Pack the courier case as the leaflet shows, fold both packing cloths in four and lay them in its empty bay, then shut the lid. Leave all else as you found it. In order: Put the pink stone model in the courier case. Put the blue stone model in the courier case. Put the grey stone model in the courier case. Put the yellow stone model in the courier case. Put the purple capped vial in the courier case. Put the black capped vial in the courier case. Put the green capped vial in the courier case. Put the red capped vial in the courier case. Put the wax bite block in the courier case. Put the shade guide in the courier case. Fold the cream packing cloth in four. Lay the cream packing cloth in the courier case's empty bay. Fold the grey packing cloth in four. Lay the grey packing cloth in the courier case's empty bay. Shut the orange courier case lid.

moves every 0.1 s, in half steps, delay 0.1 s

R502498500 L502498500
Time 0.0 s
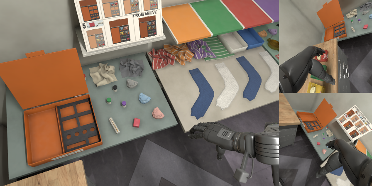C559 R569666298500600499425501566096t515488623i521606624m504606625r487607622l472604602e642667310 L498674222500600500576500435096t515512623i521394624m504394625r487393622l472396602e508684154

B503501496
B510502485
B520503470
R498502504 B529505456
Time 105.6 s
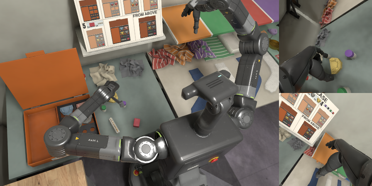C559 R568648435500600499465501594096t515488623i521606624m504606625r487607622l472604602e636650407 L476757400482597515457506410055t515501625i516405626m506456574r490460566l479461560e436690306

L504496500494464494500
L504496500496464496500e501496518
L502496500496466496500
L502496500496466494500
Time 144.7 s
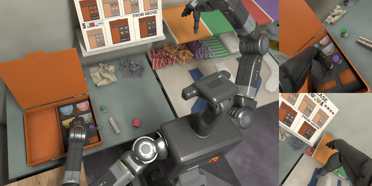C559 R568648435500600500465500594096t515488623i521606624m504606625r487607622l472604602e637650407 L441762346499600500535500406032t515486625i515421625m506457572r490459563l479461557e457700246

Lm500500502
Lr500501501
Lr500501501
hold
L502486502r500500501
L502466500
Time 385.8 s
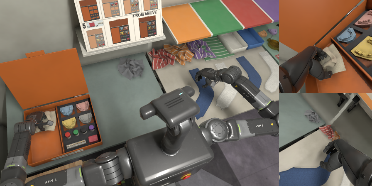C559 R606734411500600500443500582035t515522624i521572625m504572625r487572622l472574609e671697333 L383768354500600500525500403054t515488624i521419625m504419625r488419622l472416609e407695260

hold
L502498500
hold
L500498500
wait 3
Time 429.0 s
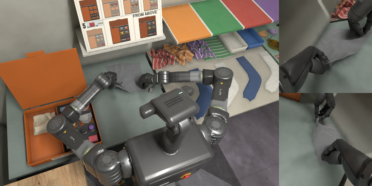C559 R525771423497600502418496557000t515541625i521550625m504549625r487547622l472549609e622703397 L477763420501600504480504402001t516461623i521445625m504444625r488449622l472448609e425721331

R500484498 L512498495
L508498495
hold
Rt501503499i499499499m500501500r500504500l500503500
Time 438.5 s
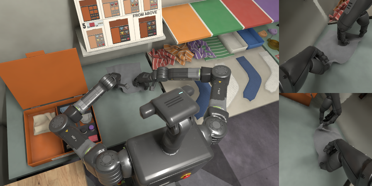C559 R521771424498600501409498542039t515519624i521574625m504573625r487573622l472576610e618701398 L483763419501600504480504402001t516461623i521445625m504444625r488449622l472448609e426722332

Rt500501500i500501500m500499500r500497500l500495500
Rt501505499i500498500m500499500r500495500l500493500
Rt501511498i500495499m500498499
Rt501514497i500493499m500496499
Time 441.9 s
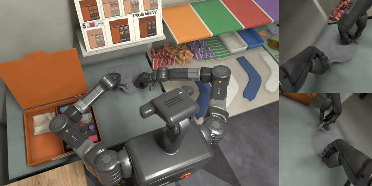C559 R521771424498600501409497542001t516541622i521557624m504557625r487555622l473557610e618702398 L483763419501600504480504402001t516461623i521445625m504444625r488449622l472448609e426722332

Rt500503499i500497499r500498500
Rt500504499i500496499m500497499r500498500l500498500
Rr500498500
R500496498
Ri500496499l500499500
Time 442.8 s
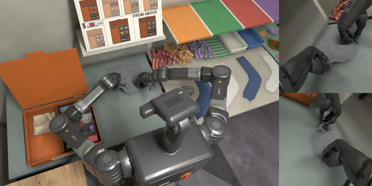C559 R521770424498600501409497542000t516541623i521556625m504555625r487552622l472554610e619701398 L483763419501600504480504402001t516461623i521445625m504444625r488449622l472448609e426722332

R504484496t500506498
R504480498
R504480498
R504482498
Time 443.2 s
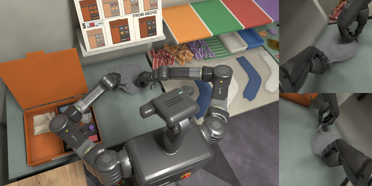C559 R522768424498600501410497542000t516541623i521556625m504554624r487551622l472553610e620700398 L483763419501600504480504402001t516461623i521445625m504444625r488449622l472448609e426722332

R502488498
hold
hold
R500482494500502500500 L495488486
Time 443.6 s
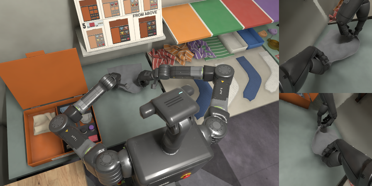C559 R523765424497600501409497542000t516541623i521556625m505554624r487551622l472553610e621699398 L483763419501600504480504402001t516461623i521445625m504444625r488449622l472448609e426722332

R501468492500506500500 L492476473
R503458490502508500500e506476498 L490468469500502500500
R503460490502506500500 L492470469
R501460490500506500500 L492470469
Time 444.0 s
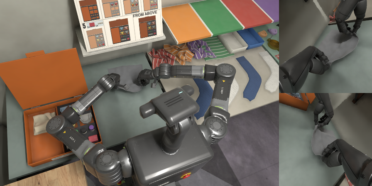C559 R523760422497600501411497546000t516541623i521556625m505554624r487551622l472553610e622696397 L481759415501600504480504402001t516461623i521445625m504444625r488449622l472448609e424721330

R501460488498508500500 L492472469498502500500
R501458486 L494468470
R503458482500506498500 L496466470
R503456478500506498500 L498460468498500502500
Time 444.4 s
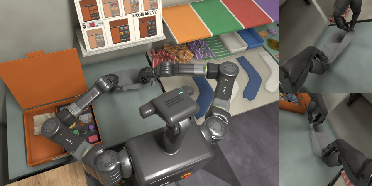C559 R523752420497600501413497549000t516541623i521556625m505554624r487551622l472553610e623692397 L480753409501600503479503402001t516461623i521445625m504444625r488449622l472448609e420718326

R502454476500504498500i499495498 L500456470
R502456476498504498500 L500456470496500500500e488472495
R503458478498506498500 L498456472
R503458478 L498456472
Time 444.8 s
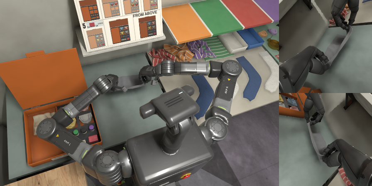C559 R524743416499600501415499553000t515542623i521556625m505552624r487551622l472553610e624688396 L480745402500600502479502402001t516461623i521445625m504444625r488449622l472448609e417714324

R501458478498504498500 L500456470498500502500
R501456478498504498500 L502456468
R502456476498504498500 L502456470498500502500
R504460472498504498500 L502460468496500500500
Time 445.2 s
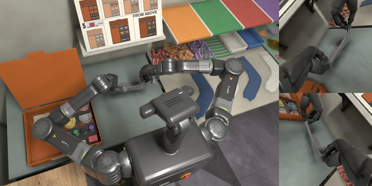C559 R525734412500600500417500556000t514542623i521557625m505552624r487551622l472553610e624684396 L480736396499600501479501402001t516461623i521445625m504445625r488449622l472448609e415709323

R506462468498504496500 L504460464496500500500
R506464464498502496500 L506464464496500502500
R509466462498502496500e500472494 L508464464496500502500e500488504
R511468463 L511466463e496476500
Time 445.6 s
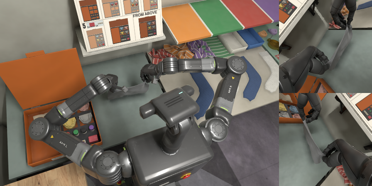C559 R526726405502600498419502558000t514542623i521557625m505552624r487551622l472553610e624679395 L480728389499600499479498402001t516461623i521445625m504445625r488449622l472448609e414704322

R510466465498502496500 L511464463496500500500
R510466465496502496500 L509464460494500502500
R508466464 L509464460
R508468464498500498500 L509464462496500502500
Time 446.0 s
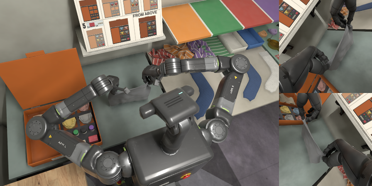C559 R528720398504600497420505559000t514542623i521557625m505552624r487551622l472553610e624674394 L482721381499600495479495402001t516461623i521445625m504445625r488449622l472448609e413700322

R508468468498502496500 L508466466496500502500
R505480480 L507478478
hold
L500498498
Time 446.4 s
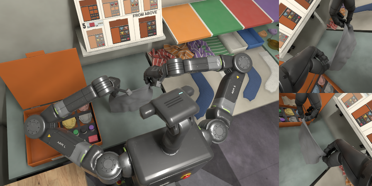C559 R529714392506600496420507560000t514542623i521557625m505552624r487551622l472553610e624670393 L484715375498600494479493402001t516461623i521445625m504445625r488449622l472448609e413695323

hold
hold
hold
hold
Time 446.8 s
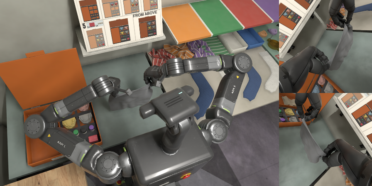C559 R529714392506600496420508560000t514542623i521557625m505552624r487551622l472553610e624670393 L484715375498600493479493402001t516461623i521445625m504445625r488449622l472448609e413695323

hold
hold
hold
hold
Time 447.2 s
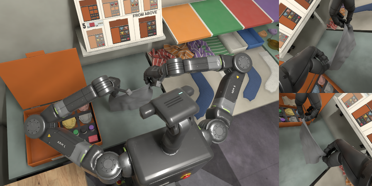C559 R529714392506600496420508560000t514542623i521557625m505552624r487551622l472553610e623670393 L484715375498600493479493402001t516461623i521445625m504445625r488449622l472448609e413695323

hold
hold
hold
hold
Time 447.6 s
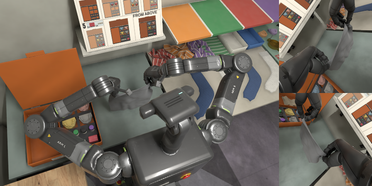C559 R529714392506600496420508560000t514542623i521557625m505552624r487551622l472553610e623670393 L484715375498600493479493402001t516461623i521445625m504445625r488449622l472448609e413695323

hold
hold
hold
hold
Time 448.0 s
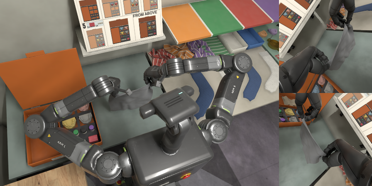C559 R529714392506600496420508560000t514542623i521557625m505552624r487551622l472553610e623670393 L484715375498600493479493402001t516461623i521445625m504445625r488449622l472448609e413695323

hold
hold
hold
hold
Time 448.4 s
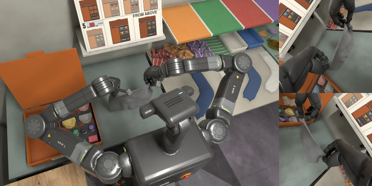C559 R529714392506600496420508560000t514542623i521557625m505552624r487551622l472553610e623670393 L484715375498600493479493402001t516461623i521445625m504445625r488449622l472448609e413695323

hold
hold
hold
hold
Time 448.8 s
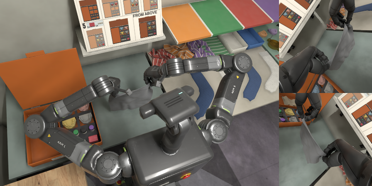C559 R529714392506600496420508560000t514542623i521557625m505552624r487551622l472553610e624670393 L484715375498600493479493402001t516461623i521445625m504445625r488449622l472448609e413695323

hold
hold
hold
hold
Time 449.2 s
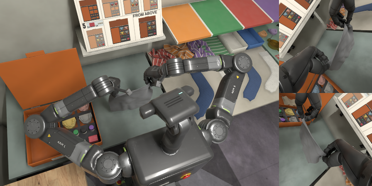C559 R529714392506600496420508560000t514542623i521557625m505552624r487551622l472553610e624670393 L484715375498600493479493402001t516461623i521445625m504445625r488449622l472448609e413695323

hold
hold
hold
R498506506500500502500 L498508506
R495516512502500504500 L495518516504500498500
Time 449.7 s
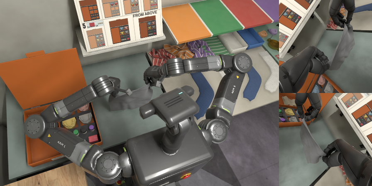C559 R529714392506600496420508560000t514542623i521557625m505552624r487551622l472553610e624670393 L484715375498600493479493402001t516461623i521445625m504445625r488449622l472448609e413695323

R495522516504500504500 L495522520
R495522518 L495522520504500498500
R494522524502500502500 L493520522504500500500
R492520528 L490518525504500500500
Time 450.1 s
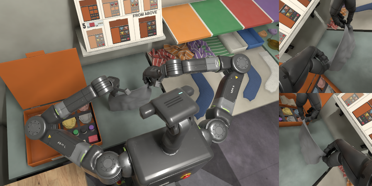C559 R528718395504600497420505560000t514542623i521556625m505552624r487551622l472553610e624673394 L483719379499600495479495402001t516461623i521445625m504445625r488449622l472448609e413699322

R490520529502500502500e496506504 L490518527
R488518529e496508506 L488520529
R490518527e493514508 L488520529
R490520527e493512508 L488518529502500500500
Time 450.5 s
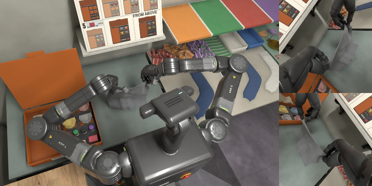C559 R525723402503600498420504560000t514542623i521556625m505552624r487551622l472553610e623676395 L480724385499600496479496402001t516461623i521445625m504445625r488449622l472448609e413702322

R492518528502500502500 L488518529
R492516528 L490516527502500498500
R490516529 L492516528
R490518531 L492518528502500500500
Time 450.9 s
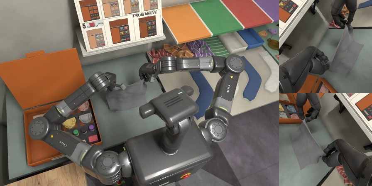C559 R523728408502600498420503560000t514542623i521557625m505552624r487551622l472553610e621678396 L478728392499600497479497402001t516461623i521445625m504445625r488449622l472448609e414705323

R490520529502500502500 L490520527
R490520527 L490518527504500500500
R490518527 L488518527
R490518527 L488518527
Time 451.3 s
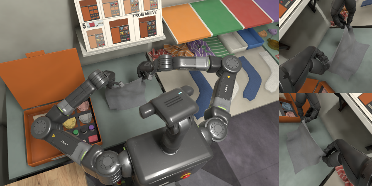C559 R521732415501600499420502560000t514542623i521556625m505552624r487551622l472553610e619681398 L476733399499600498479498402001t516461623i521445625m504445625r488449622l472448609e415707324

R490520525 L490522525
R490520523502500502500 L492522524
R495524516 L495524516502500500500e502506498
R500528506 L498526506
